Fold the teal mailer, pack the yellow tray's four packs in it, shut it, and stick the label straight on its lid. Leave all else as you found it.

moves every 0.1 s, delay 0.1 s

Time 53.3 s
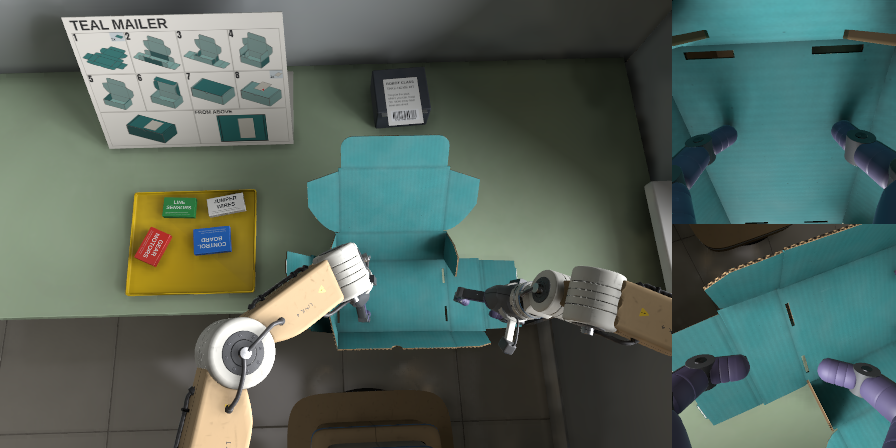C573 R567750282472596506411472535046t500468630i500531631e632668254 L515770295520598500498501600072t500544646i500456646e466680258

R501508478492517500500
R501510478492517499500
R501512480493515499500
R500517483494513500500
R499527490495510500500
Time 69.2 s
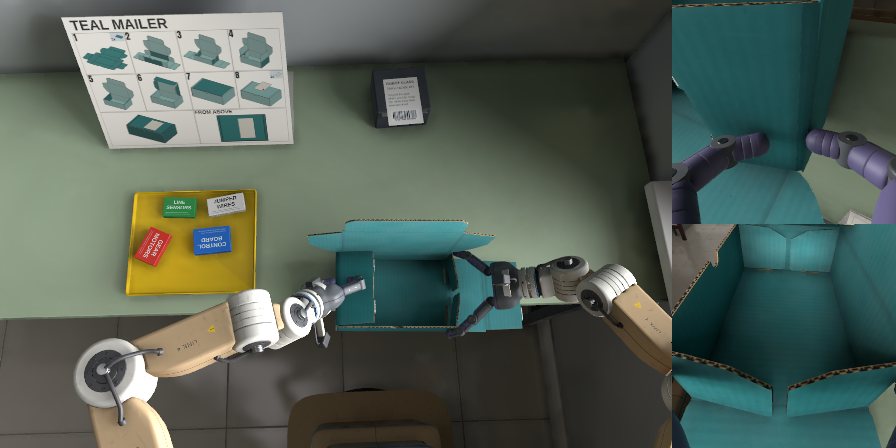C573 R556764294410544499498500600126t500413638i500585640e639705246 L504755298541579545411546500025t500524634i500482632e425690251

Rt500507504i500488506 L503510499504499513500t500506499i500481502e533494511
Ri500487506 L501508499504499513500t500503498i500483500e533495509
Rt500505502i500491504 L500507499504499513500t500498499i500492500e531497508
Rt500503501i500493503 L499509499505498513500
Rt500502501i500495502 L497510499506498513500t500497500i500507501
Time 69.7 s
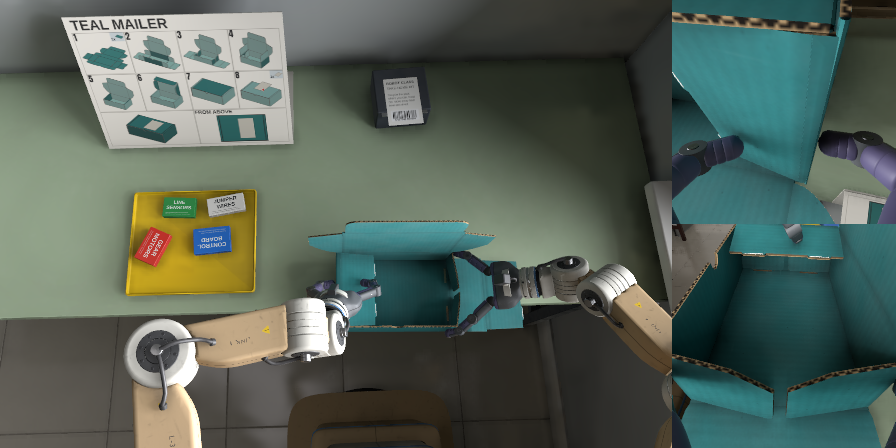C573 R556763295410544499498500600126t500414639i500583641e639705246 L506760298518582554402521500052t500532630i500463629e441687256

Ri500496502 L497509499507499510500t500501501i500507501
Rt500504502i500492504 L496508499506499508500t500499500i500512500e520500502
Rt500505503i500490505 L494508499506499507500i500509499e518497502
L494506499505500505500e512500500
Rt500504502i500492504 L494505499504500503500t500497499i500508499e505502500
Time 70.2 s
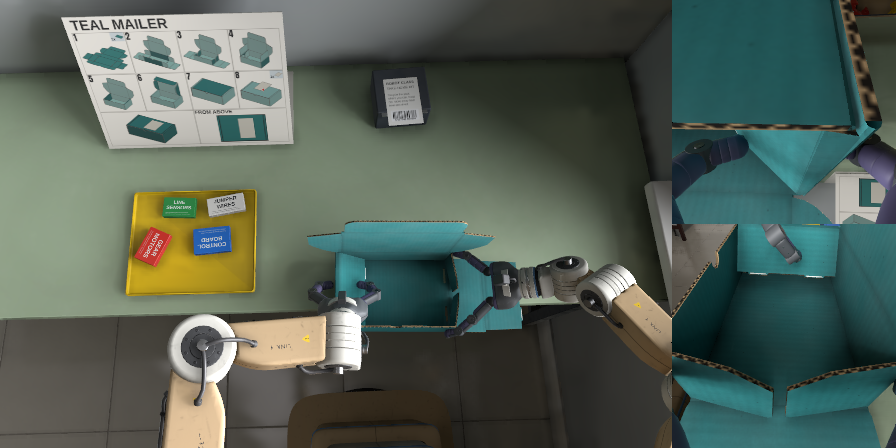C573 R555764294410544499498500600126t500414639i500583640e639706246 L504765299504578562400505500046t500531631i500468630e454688258

Rt500503502i500494503 L494503498t500496498
Rt500502501i500496502 L495502498i500507499
Ri500497502 L495500499500500498500
Rt500502501i500498501 L494499499500500494500t500499500i500506499
Rt500501501i500499501 L494499499500500491500t500498500i500506499
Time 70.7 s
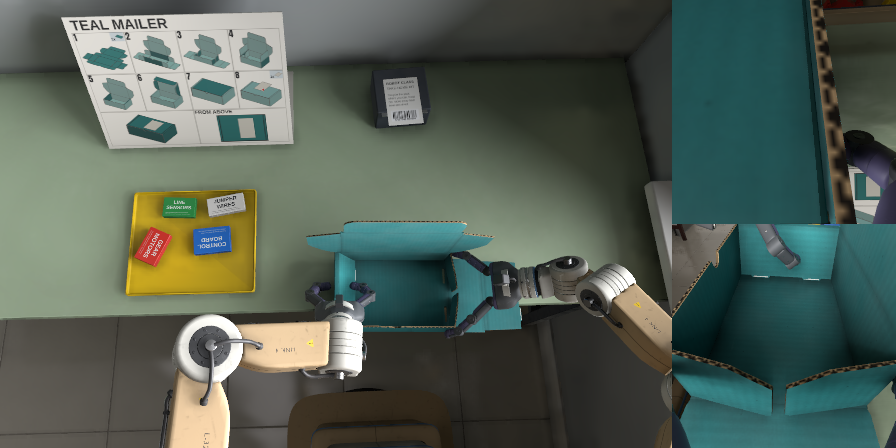C573 R555764294410544498498500600126t500413639i500583641e639705246 L502767299502575566400502500035t500526629i500474630e454688258

Rt500501501 L496500498500500490500t500497500
Rt500502501i500501500 L498499499500500490500t500496500i500505499
L499499498500500490500t500495499i500507498
L500499498500501490500t500495499i500508498
L500499498500501491500t500494498i500508497
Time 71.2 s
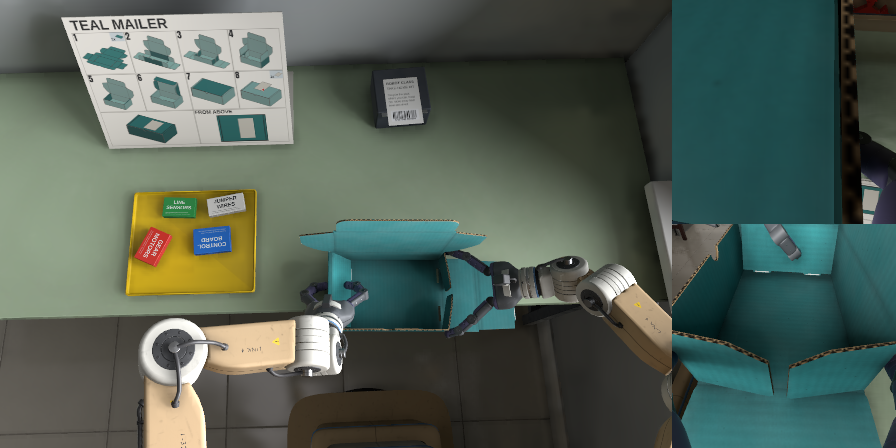C573 R555764294410544498498500600126t500414639i500584641e639705246 L501767299513574566402519499030t500525629i500478629e441690256

L500498499500500493500t500493498i500508497
Lt500492498i500508497
L501499498500501503500t500492497i500509496
Ri500499500 L502500498500501510500t500491497i500510496
L502500498500500515500t500491496i500510496
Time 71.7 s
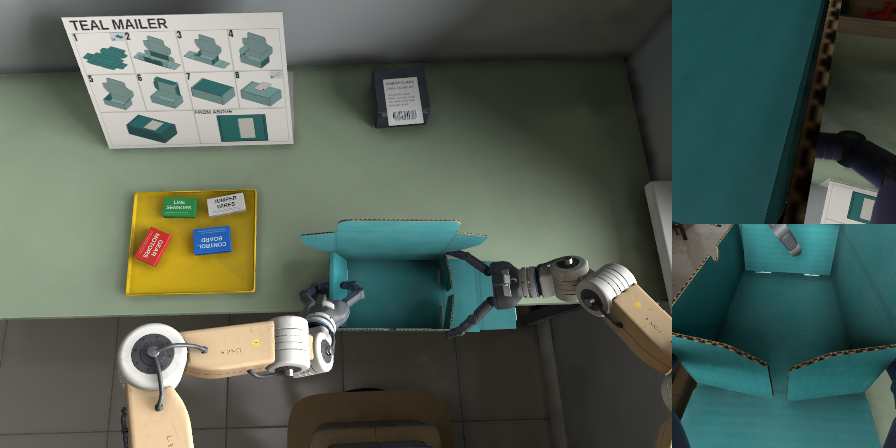C573 R556764294410544498498500600126t500414639i500584641e639705246 L500767299520573566404527499022t500521629i500483629e436691255

L501499499500499516500t500490496i500510496
L500499499500499513500t500489495i500511496
Li500512496
L499499499501500503500t500488493i500513495
Lt500487493i500514495
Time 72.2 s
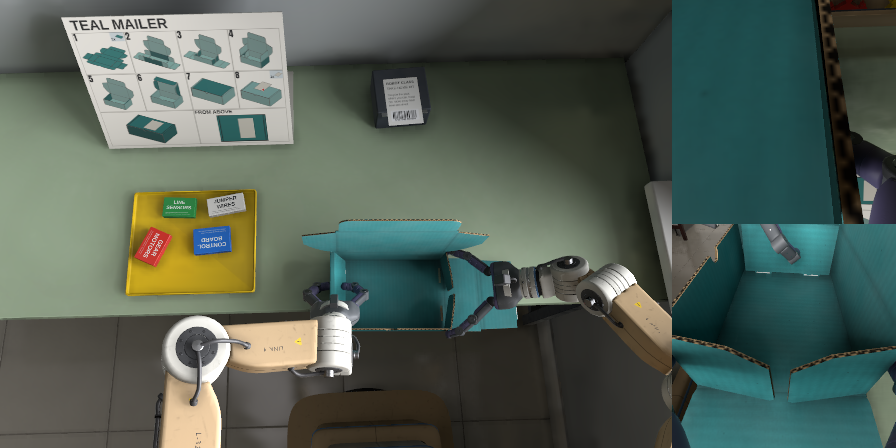C573 R556764294410544498498500600126t500414639i500584640e638705246 L501768299503575566400505499019t500520630i500484628e450690257

hold
L500499498500500499500t500486492i500515494
L500499498500500497500
L500499499500500494500t500485491i500516492
L499498499500500492500
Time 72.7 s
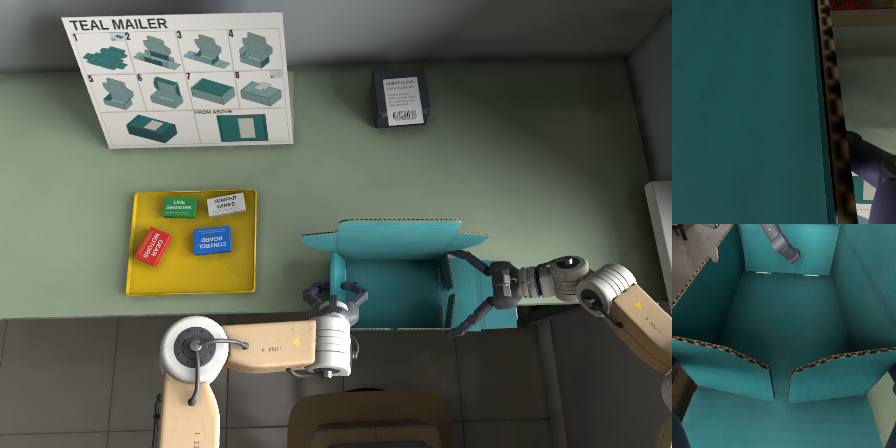C573 R556764294410544498498500600126t500414639i500584640e639705246 L501767299504575566400506500018t500520630i500485629e449690257

Rt500502501 L499499499500500491500t500485490i500518491e480499497
L500499499500500490500
L500499499500500491500t500485490i500520489
L500499499500500492500i500521487
L500499499500500493500
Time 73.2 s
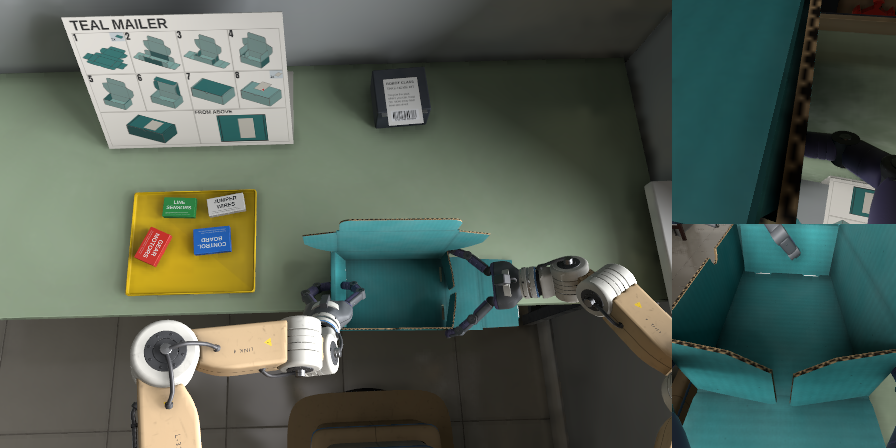C573 R556763295410544499498500600126t500414639i500586639e639705246 L501767299516573566402522500017t500518629i500484630e439690255

Ri500496502 Lt500484490i500522486
L501499498500500502500i500523485
Ri500495503 L501500498500500509500
Ri500495503 L501500499500500514500t500483489i500524484
Rt500502502i500494504 L501501499500499517500
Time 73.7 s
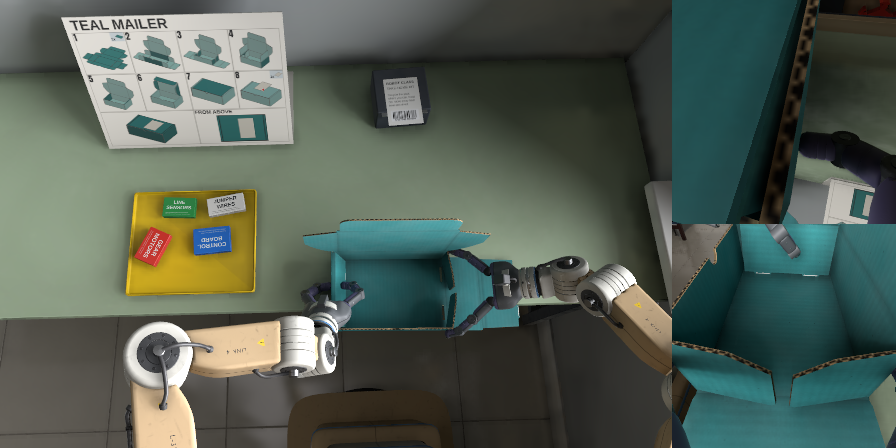C573 R555763295410544499498500600126t500414639i500586639e639705246 L501767299518573566403524500017t500518629i500484630e439691255

Ri500495503 L500501499500499514500
hold
Ri500496502 L498501498500500503500
hold
Ri500497501
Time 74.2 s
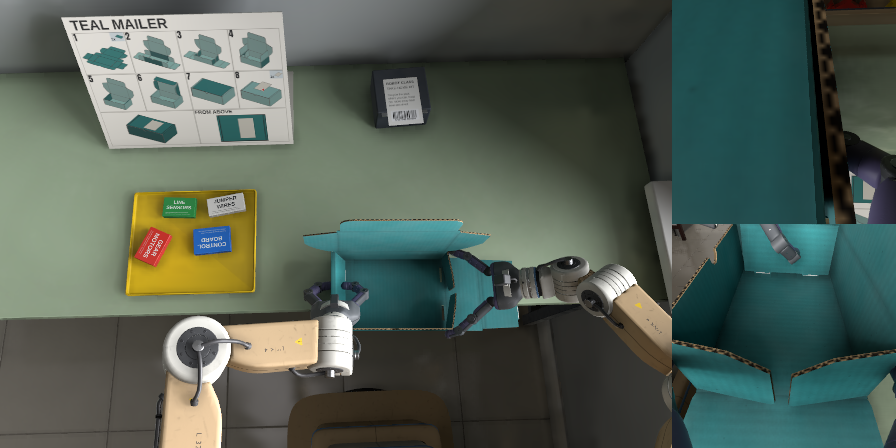C573 R556764294410544499498500600126t500413639i500585640e639706246 L501767299503575566400505499017t500518630i500485628e450690257

Rt500502501 Lt500490494i500513494
Lt500499500i500501500
Lt500502500i500498500
Lt500504500i500496501
Lt500505500i500496500
hold
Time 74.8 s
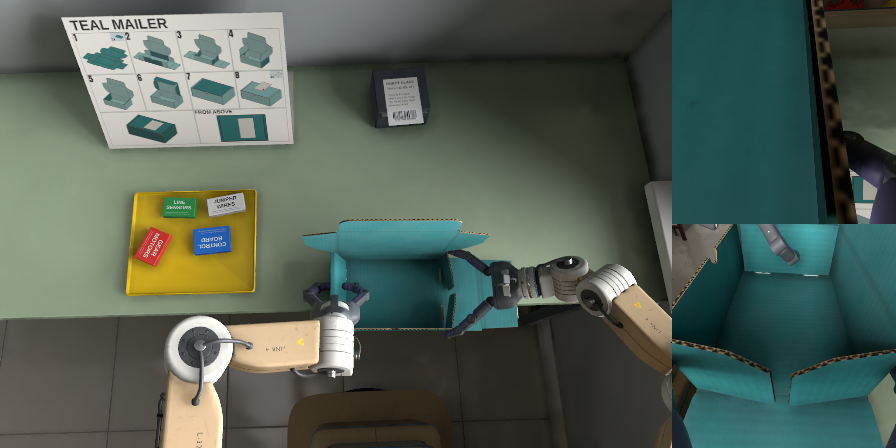C573 R555764295410544498498500600126t500413639i500585640e639706246 L501768299502575566400504499023t500521630i500482629e451690257

hold
hold
Ri500498501 L499499499497500501500t500501500i500497501
L499499499493501504500
L500500499490501506500t500502500i500494502e511489502
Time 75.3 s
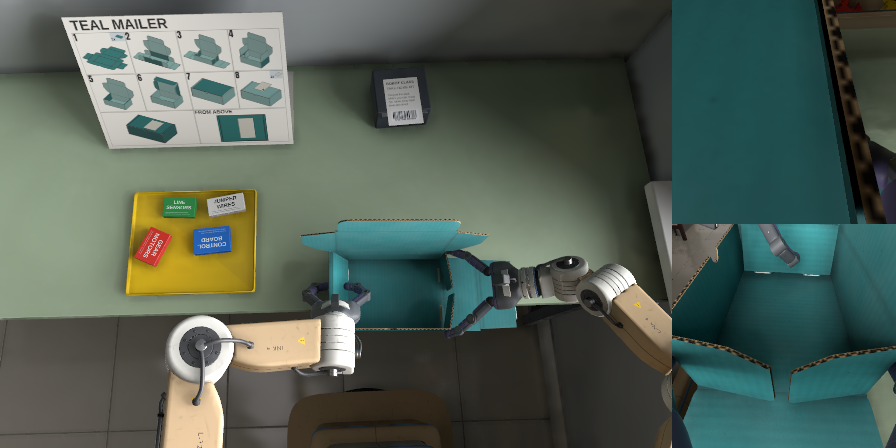C573 R555764294410544498498500600126t500413639i500585640e639705246 L501768299501577564400502499030t500524630i500478629e451690258

L500501499488500506500t500501500e515484502
L500501499488500506500t500501500i500496501
L500503499487500506500e517492500
L500506498487499506500t500501500i500498500e523492499
L500506499487498506500e528490498
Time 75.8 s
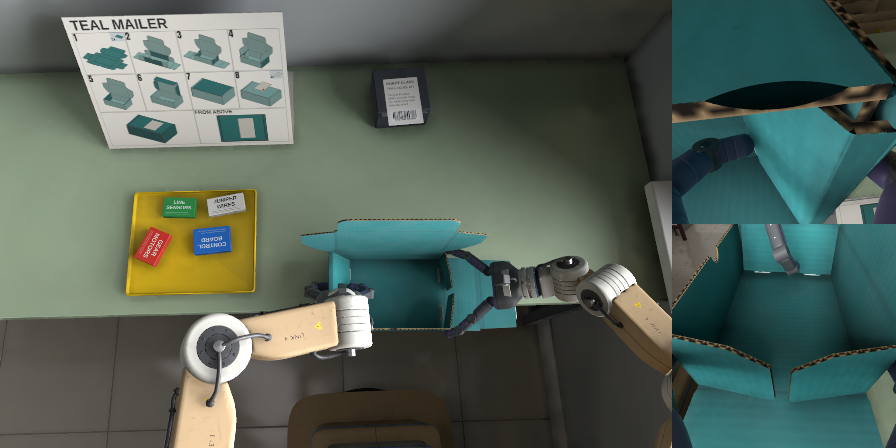C573 R555764295410544498498500600126t500414639i500585640e639705246 L501770298493589545400491501038t500526630i500471631e458684258

L500503499490499505500i500501500e523495498
Lt500499499i500501499
Lt500496499i500505498
Lt500493497i500510496
Lt500488495i500518493
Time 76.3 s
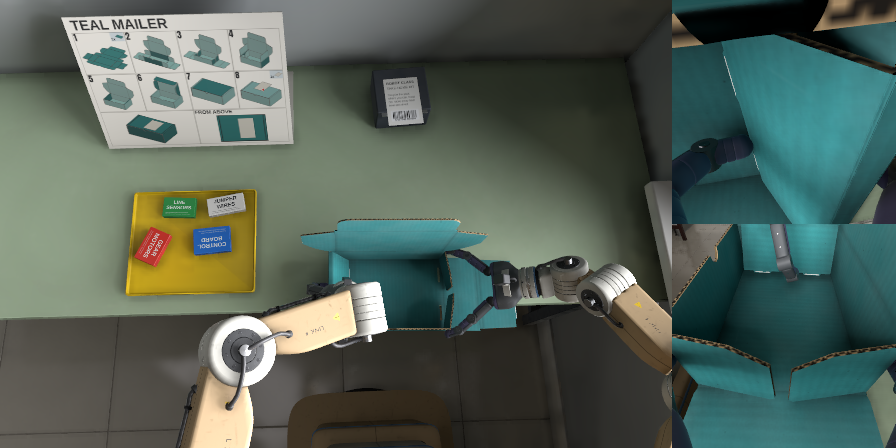C573 R555764295410544498498500600126t500414639i500585640e639706246 L501772298487593535401486501039t500527630i500471631e466682258

Lt500483492i500524488
L500499499500500497500t500484492i500521489
L499499499499500492500t500483492i500520490
L498498498500500489500t500483492i500518492
L498497498500500488500t500485494i500513497
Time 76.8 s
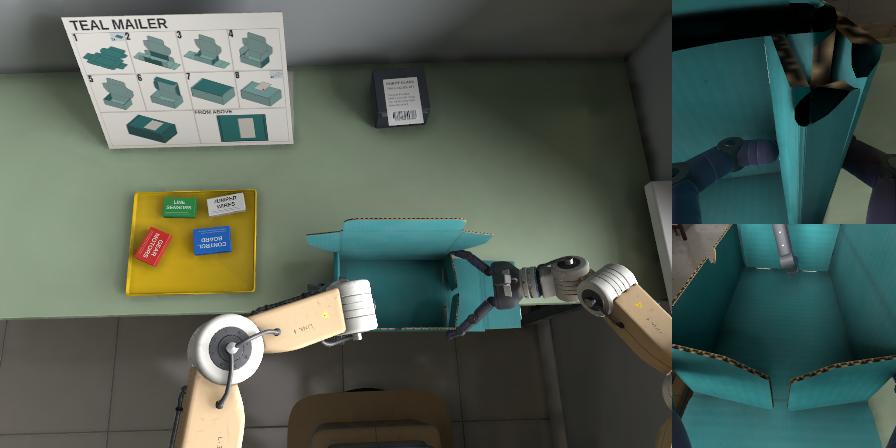C573 R556764294410544498498500600126t500412638i500585640e639706246 L501772298494594534400493501006t500513626i500491623e462682258

L498498499500500488500t500486494i500513497
L498498499500500488500t500485492i500516494
L498498499500500489500t500483490i500519491
L498499499499500489500t500482488i500520488
L498499499499500490500i500522487
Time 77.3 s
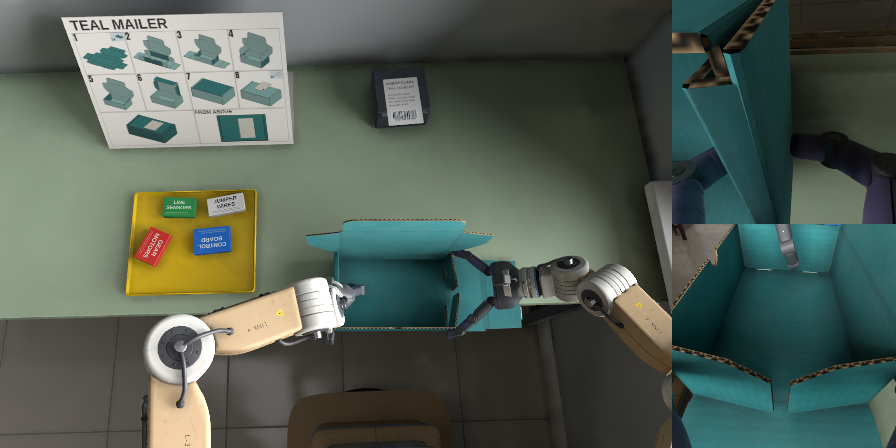C573 R556763295410544498498500600126t500412638i500585640e639706246 L500771298513593535401513501005t500511629i500489629e446683258

L498499499500500492500i500523486e482504496
L499499499500500494500
Li500524484
L500500499500500501500
L500500499500499507500
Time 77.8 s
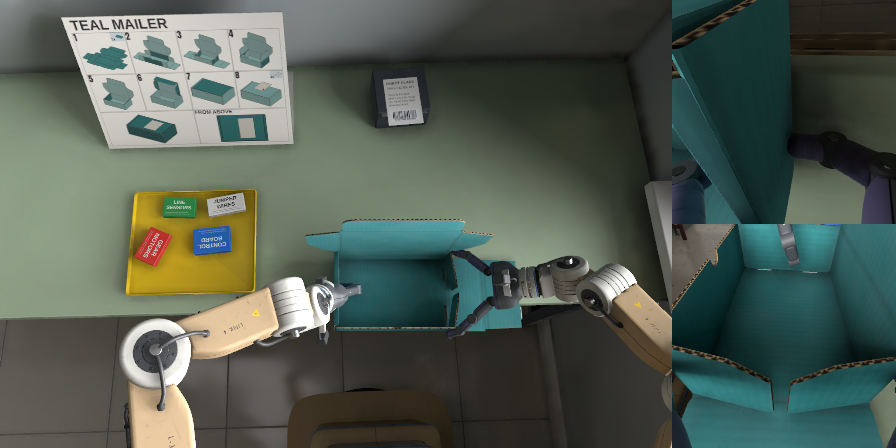C573 R556763295410544498498500600126t500412638i500586639e639705246 L500771298522591534403523501005t500510629i500488630e438685256

L500500499500499511500
L500501499500499513500
L499501499500500510500
hold
hold
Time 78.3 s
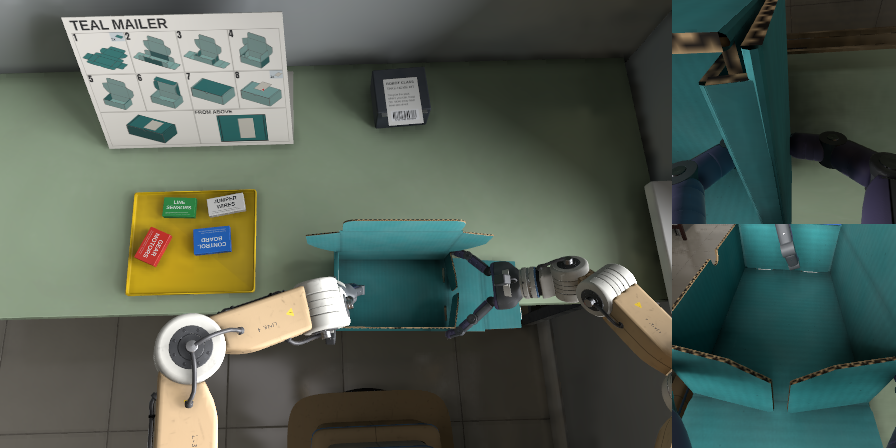C573 R556764294410544498498500600126t500413639i500586639e639705246 L500771298506594534400506501004t500510629i500489629e450683258

B500501500
B500510500
B500525500
B500537500
B500541500
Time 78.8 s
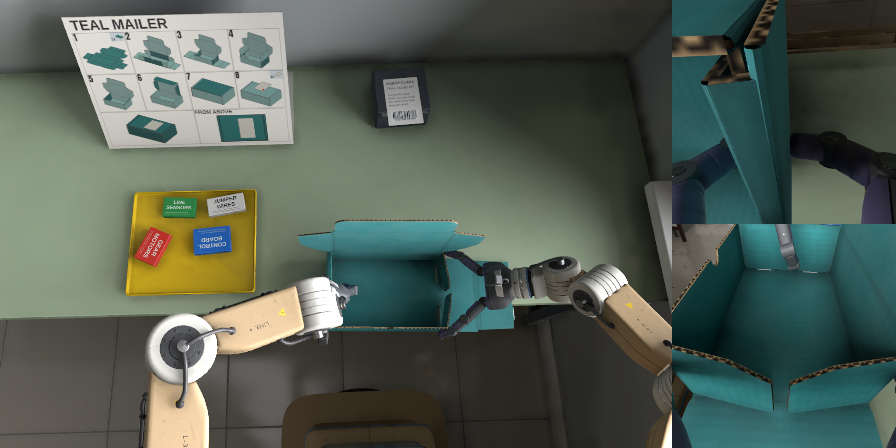C573 R550764294410543498498500600126t500413639i500586639e634705246 L494771298505594534400505501004t500510629i500489629e445683258

B501535500
B501519500
Lt500483487i500522486
hold
hold
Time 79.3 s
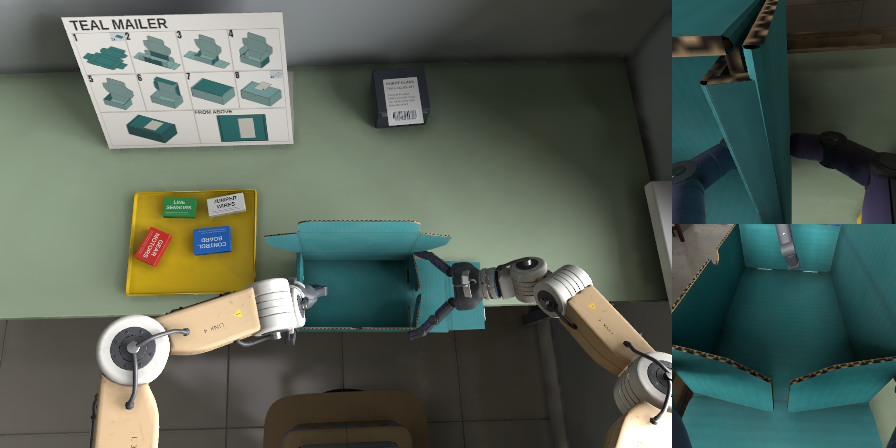C573 R538764294410544498498500600126t500413639i500585640e621705245 L482771298506594534400506501004t500510629i500489629e432682257

hold
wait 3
Rt500501501i500498501 L499499499500500500500
Rt500501500i500499500
Rt500498499i500502499
Rt500496497i500504497
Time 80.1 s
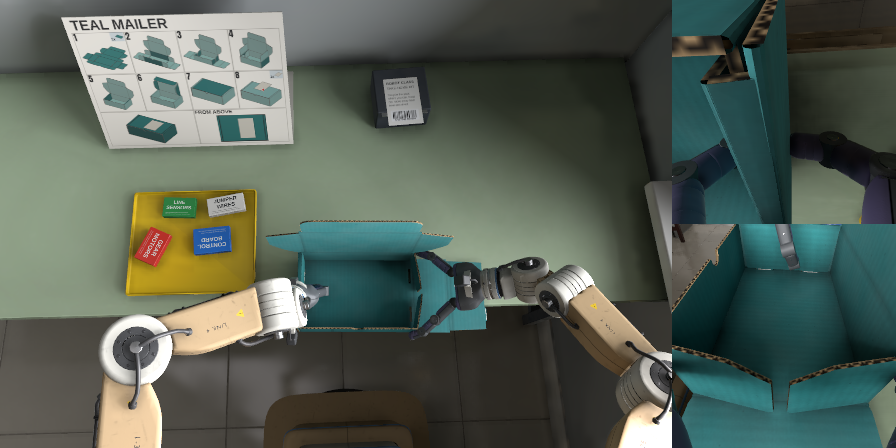C573 R538764294410544498498500600126t500412639i500585640e621705245 L482771298506594534400506501004t500510629i500489629e432682257

Rt500491493i500509494
Rt500491492i500510493
Rt500494494i500507495
Rt500498498
hold
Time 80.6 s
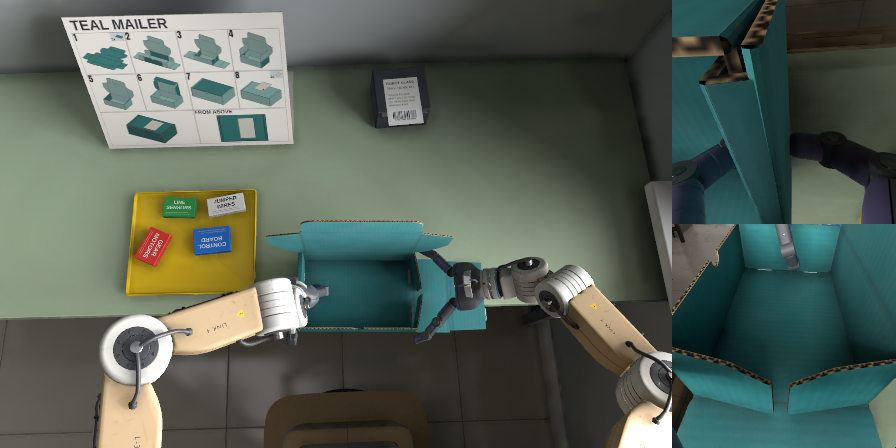C573 R537764294410544498498500600126t500404631i500594633e621705245 L482771298506594534400506501004t500510629i500489629e432682257

hold
R506496498t500501500
R522491495502501499500i500502499
R533486493505501498500
R533483491508499496500
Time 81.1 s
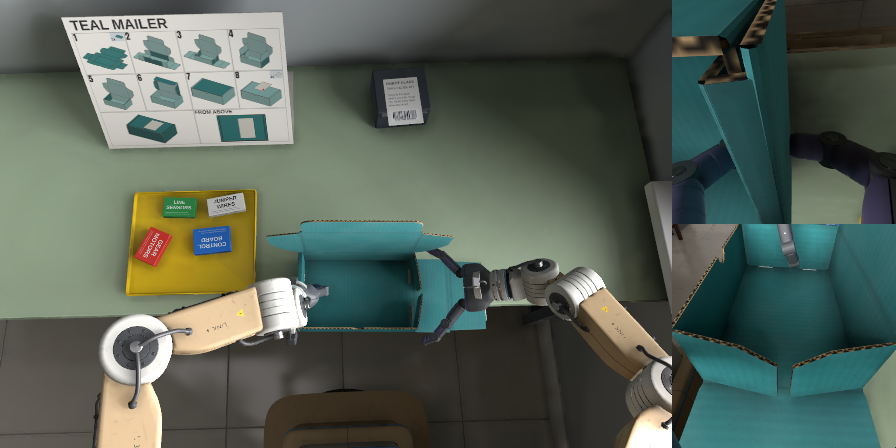C573 R544762293410545500499498600126t500404630i500596633e624704243 L482771298506594534400506501004t500510629i500489629e432682257

R528481491511497495500
R522480491513495494500 L499499499
R520479492515495493500
R520480491515494493500
R517483492512495494500
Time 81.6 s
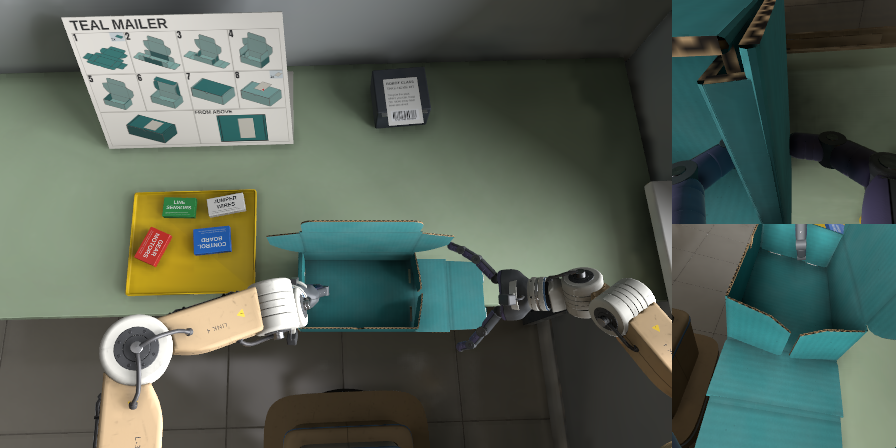C573 R558752289415553506492476597126t500404630i500597632e636695234 L482771298506594534400506501004t500510629i500489629e432682257

R509490495506497496500
R501496499502499499500
R498498499 Lt500483485i500522486
hold
hold
hold
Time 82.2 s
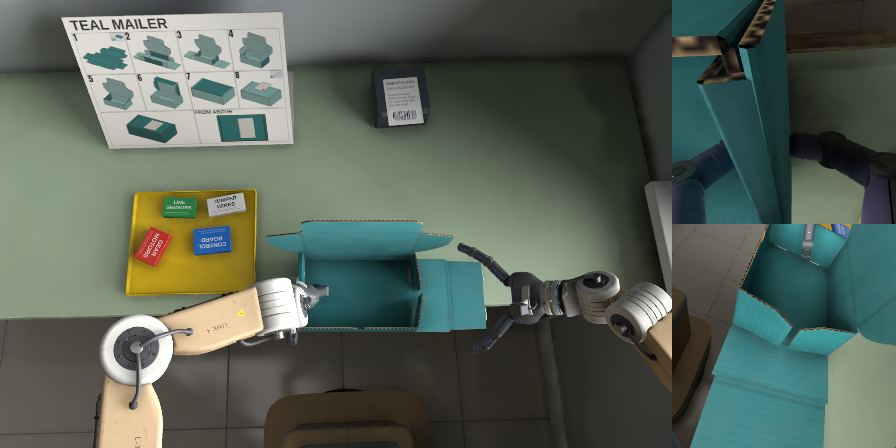C573 R561749288417556508487468594126t500404630i500597632e639691231 L482771298506594534400506501004t500510629i500489629e432682257

hold
hold
R498498500
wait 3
Rt500500501i500499501
Rt500505505i500495504
Rt500512510i500487509
Rt500518513i500481512
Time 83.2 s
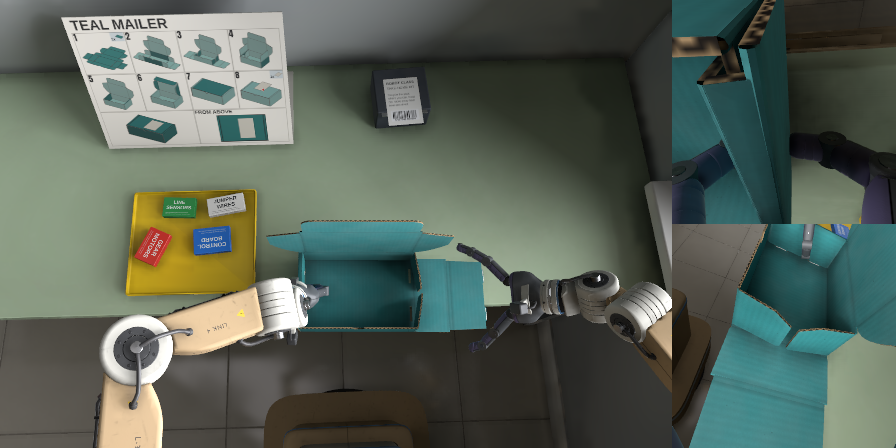C573 R561749288417556508487468594126t500406633i500594634e639691231 L482771298506594534400506501004t500510629i500489629e432682257

Rt500517511i500482511
hold
hold
hold
hold
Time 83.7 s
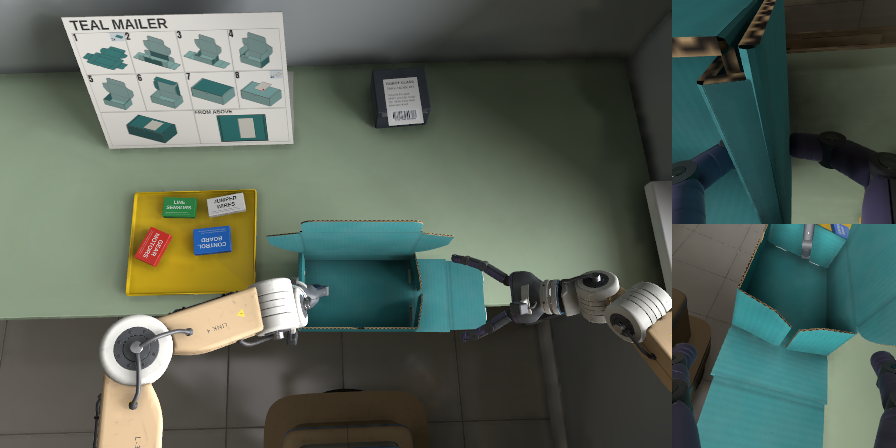C573 R561749288417556508487468594126t500425646i500575646e639691231 L482771298506594534400506501004t500510629i500489629e432682257

R503502495506497498500t500502500i500498501
R507505492512494497500t500508503i500487504
R509506490515493497500t500504500i500495500
R509506491515493497500t500503499
R508507491514493496500i500501498
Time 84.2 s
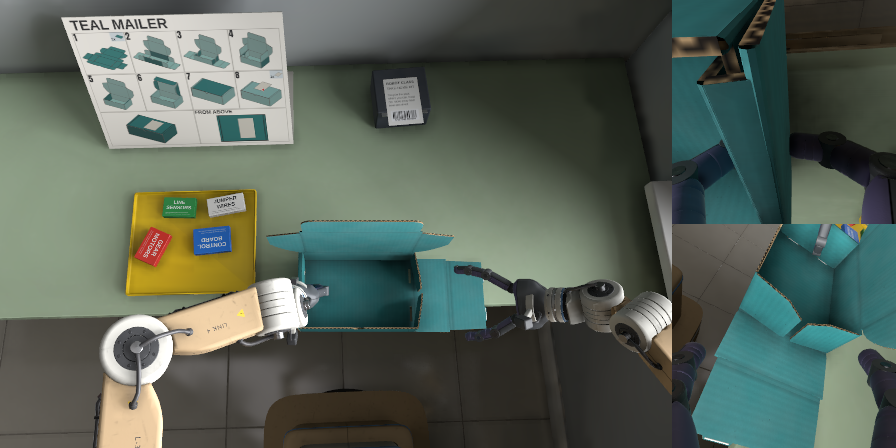C573 R564752286418557511479453586119t500431647i500567648e641691228 L482771298506594534400506501004t500510629i500489629e432682257

R508507491514493496500t500502499i500498499
R508507491515493496500t500504500
R509506490515493497500t500505500i500496499 Lt500482485i500522487
R509506490515493497500t500504500i500496500
R509506491515493496500t500503500i500496500
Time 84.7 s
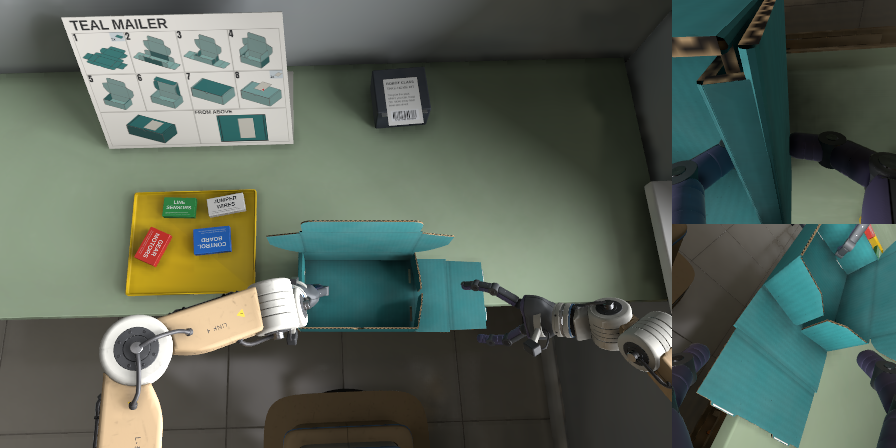C573 R568756282420558515467436569113t500435646i500565647e644691222 L482771298506594534400506501004t500510629i500489629e432682257

R508507491515492496500t500502500i500495500
R508507491514493497500t500508500
R509506491514493497500t500503500i500496500
R509506491514493496500t500507500i500495500
R509507491515493496500t500501500i500495500
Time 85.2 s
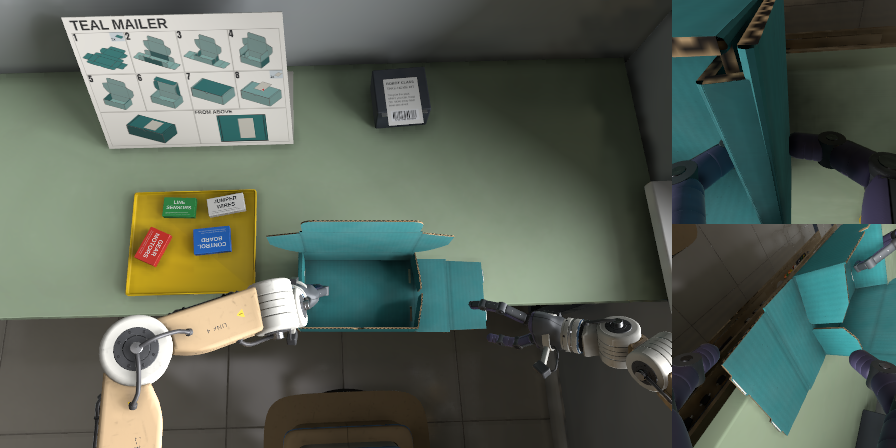C573 R574760278421558520455423545099t500442646i500558647e647691216 L482771298506594534400506501004t500509629i500489629e432682257

R508507491515493497500t500507500i500495500
R508507491515493497500t500501500i500495500
R508507491514493497500t500507500i500495500
R508508490513493497500t500501500i500495500
R507512490513494498500t500507500i500495500
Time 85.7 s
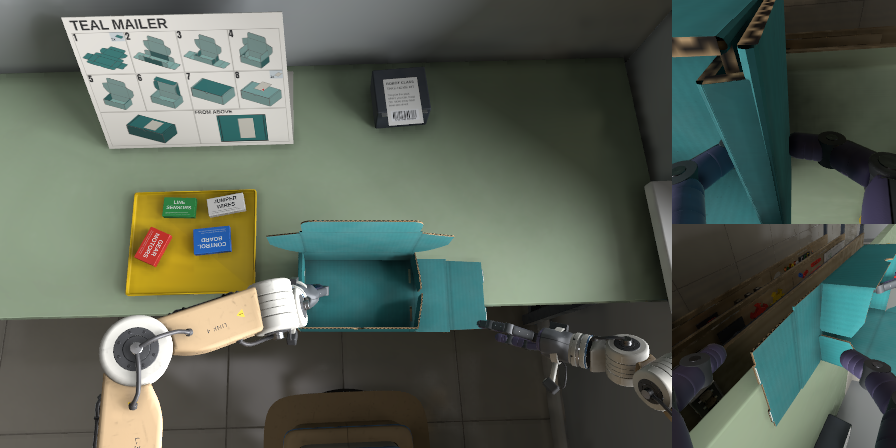C573 R579764274422557526446418516087t500447646i500551647e648690210 L482771298506594534400506501004t500509629i500489629e432682257

R504521489509496502500t500501500i500495500
R502531487506498506500t500502500i500495500e495515510
R500538490503499508500t500501500i500497500e490525517
R498541496502500509500t500503500
R497536505500501508500t500503500
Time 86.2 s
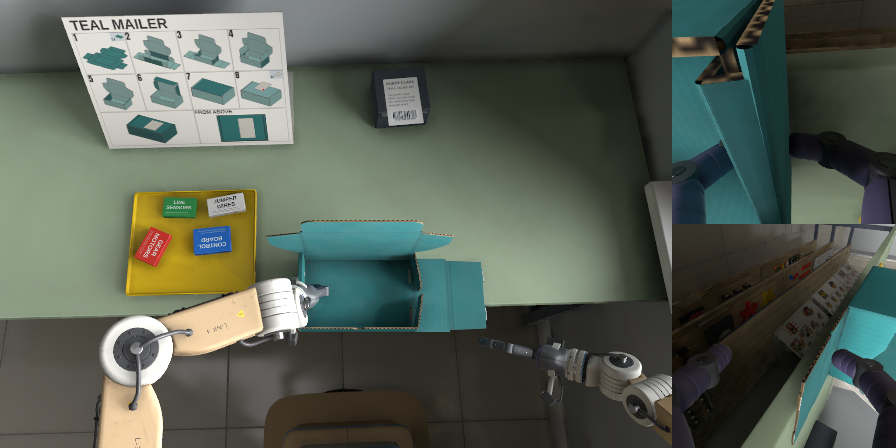C573 R581780269416546528452412500076t500452646i500545647e647697213 L482771298506594534400506501004t500509629i500489629e432683257

R497525515500501506500t500504500i500491500
R497514524500501504500t500510499i500482498
R498505526t500501500i500496500
R499500518t500498500i500507500
hold
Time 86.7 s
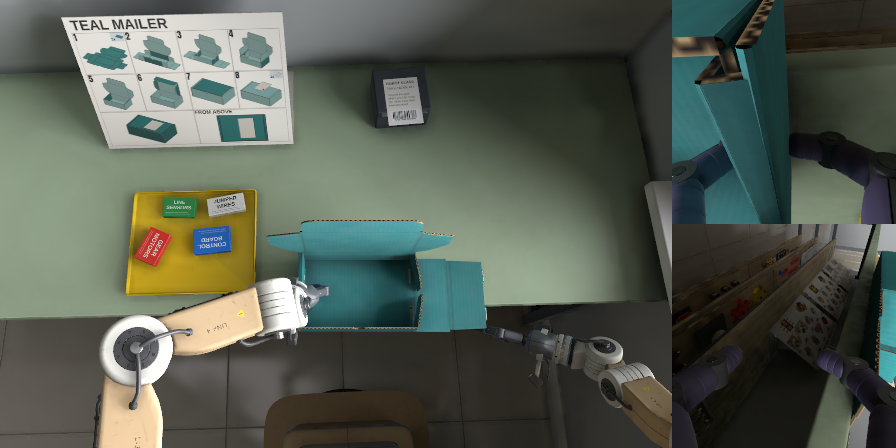C573 R580790278412539528460409500056t500460646i500533646e638712221 L482771298506594534400506501004t500509629i500489629e432682257

hold
R499498499
hold
R499493499
R498479499
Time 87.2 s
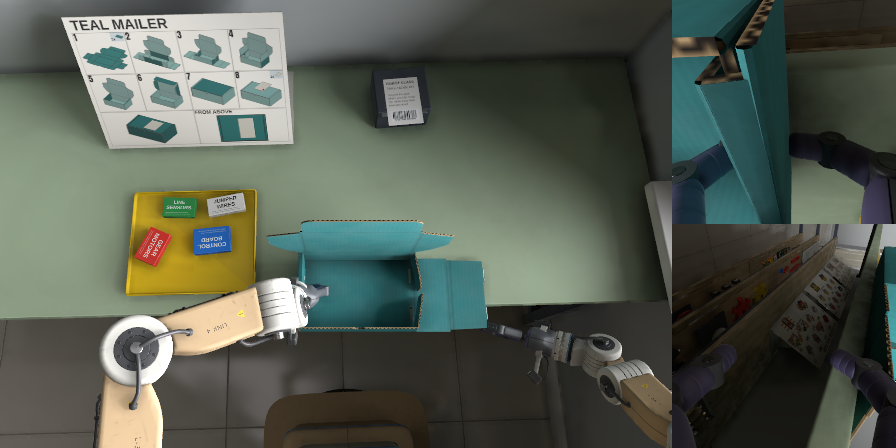C573 R580790279413539529459409500071t500456646i500543646e637712222 L482771298506594534400506501004t500509629i500489629e432682257

R497465500500500498500
R495454500500500495500
R491450500500499492500t500501499i500500499 Lt500482484i500521488
R484449501499499489500
R476450506499499486500t500502500i500498500
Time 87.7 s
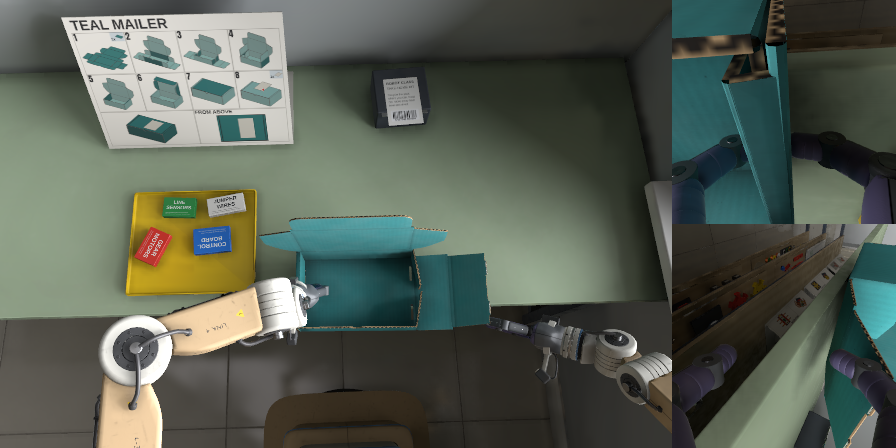C573 R577770280416547529452413501070t500456646i500543646e645698217 L482771298506594534400506501004t500509629i500489629e432682257

R468456514500499486500t500508499i500488499
R463464522500499487500t500516498i500478496e490484529
R460472528500499488500t500525494i500467490e482488541
R458478529500500488500t500520494i500475490e475488548
R458485525499500489500t500516492i500479489e470491548
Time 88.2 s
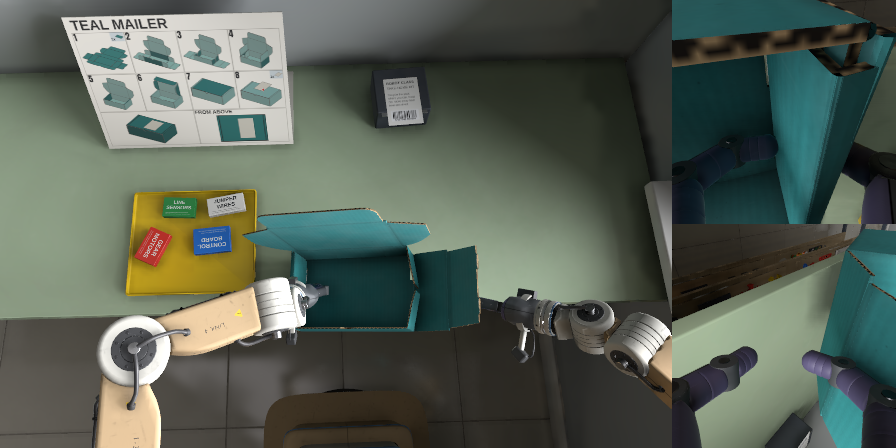C573 R561752290429564528433426500022t500477642i500515640e643687225 L482771298507594534400507501005t500511631i500489629e431683257

R461490520500500489500t500485499i500520491 Lt500481481i500521490
R466494512500501491500t500478500i500539501
R472498505501502491500t500486496i500535494 Lt500479480i500520492
R474501501502502490500t500492497i500531500
R476505501503502488500t500498496i500518496
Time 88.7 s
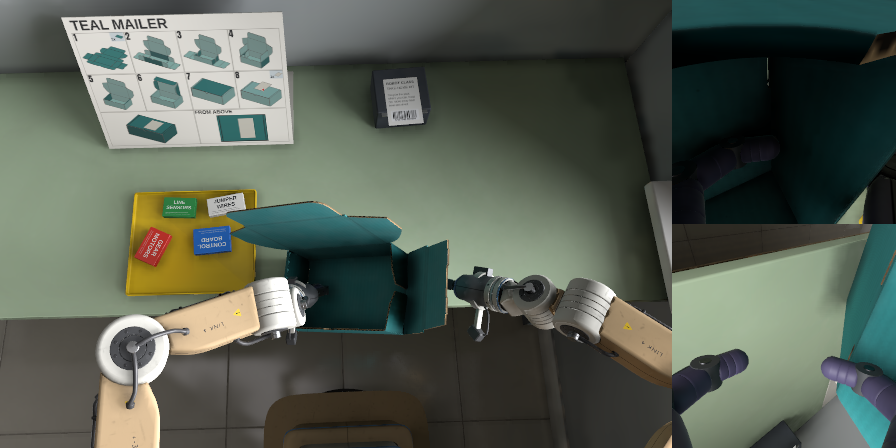C573 R546750297440574529423437501051t500466638i500534634e630683243 L482771298507594534400507501007t500513632i500490628e431683257

R476510500503502487500t500497499i500516501 Lt500477477i500518493
R476515499503502486500t500501497i500509500
R477519498503502483500i500508503 Lt500477482i500520486
R478523497502501480500t500502497i500508503
R480521497501500479500i500510506 Lt500473481i500514490
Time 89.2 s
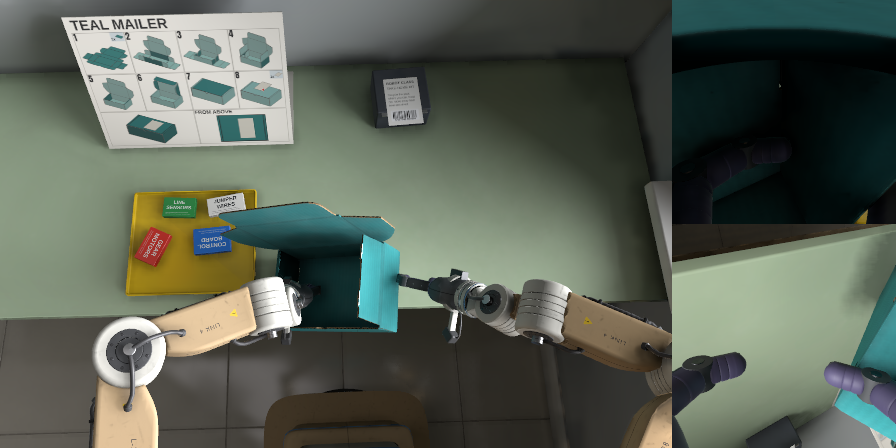C573 R539754298457582537411454501050t500466633i500532626e619681252 L478772298505594534400505500004t500520634i500499624e429683257

R482516497501500480500t500502499i500507506 Li500510493
R499497499500500503500i500515507 L500500499500500500500t500470479i500508496
Rt500501500i500519508 L499500499500500499500
Rt500499500i500514506 Lt500472480
Ri500505503 Lt500475481i500512495
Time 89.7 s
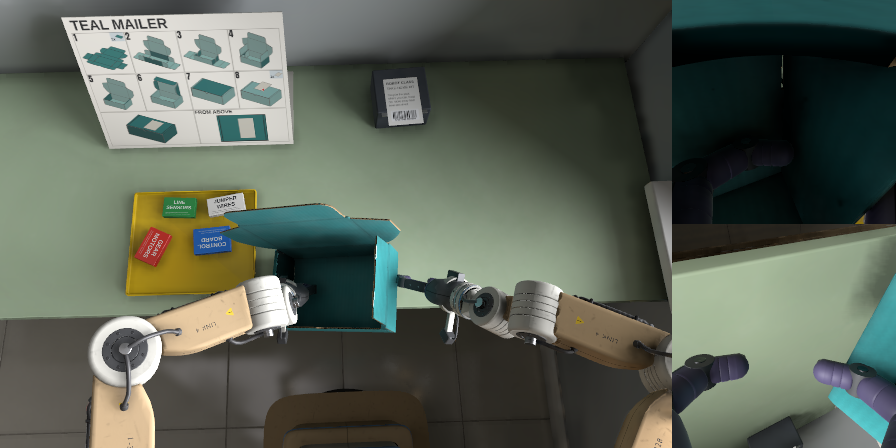C573 R540755298459583538411455500044t500468631i500528629e618682252 L477772298504594534400504500003t500518635i500498621e429682257

Ri500506503 L503499498
R498501498499500499500
R504501498498500503500t500501500i500508503
R508500498497500506500t500500501i500510504 L504499498501501501500
R511500496497500508500i500509504 L503499498502501503500
